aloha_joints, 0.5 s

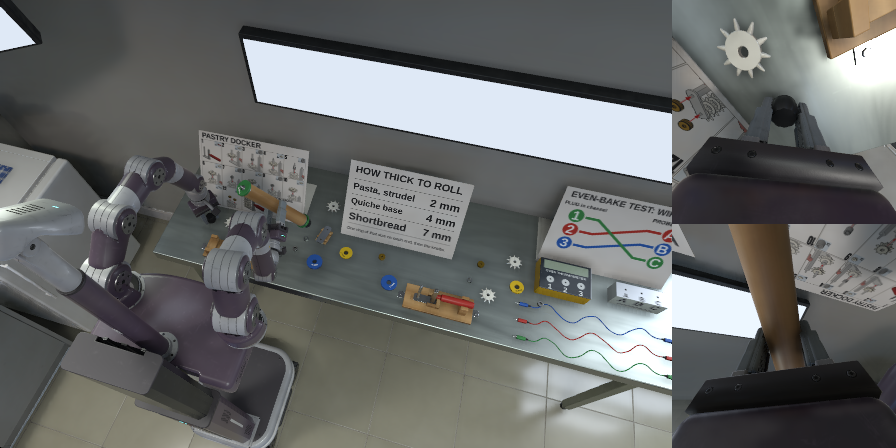R joints -8 19 83 85 -1 -109 -29, 478 -129 247, 96 15 22, -3 88 -47, 44. L joints -1 51 29 76 1 24 53, 487 177 24, -1 -1 -100, -80 60 0, 34. Torso joints 835. Base. Camera -223 -564 1474, 48 16 -86, 28 -96 -2
[-0.025, 0.882, 0.511, 1.335, 0.019, 0.416, 0.931, 0.36, -0.131, 0.324, 1.454, 1.478, -0.025, -1.909, -0.501, 0.46, 0.835, 0.000, 0.000, 0.000]

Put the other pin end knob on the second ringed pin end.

[-0.060, 0.557, 0.475, 1.535, 0.031, 0.552, 1.265, 0.00, -0.132, 0.323, 1.454, 1.478, -0.025, -1.910, -0.502, 0.35, 0.835, 0.000, 0.000, 0.000]
